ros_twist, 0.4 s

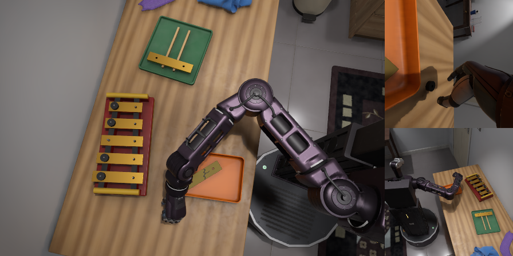R 274 -537 53, 42 -42 -81, 71 71 0, 28, tips 12 11 105, 12 67 106, 6 36 62, -8 34 56, -18 32 50. Base. Camera 195 -477 892, -23 -10 -97, -38 93 -1

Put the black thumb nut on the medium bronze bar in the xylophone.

twist: {linear: {x: 0.005, y: -0.003, z: -0.065}, angular: {x: 0.00, y: 0.00, z: 0.00}}
gripper: {position: 0.028}
thumb: {thumb_x: 0.000, thumb_y: 0.000, thumb_z: 0.000}
index: {index_x: 0.000, index_y: 0.000, index_z: 0.000}
middle: {middle_x: 0.000, middle_y: 0.000, middle_z: 0.000}
ring: {ring_x: 0.000, ring_y: 0.000, ring_z: 0.000}
little: {little_x: 0.000, little_y: 0.000, little_z: 0.000}
cmd_vel: {linear: {x: 0.000, y: 0.000}, angular: {z: 0.000}}
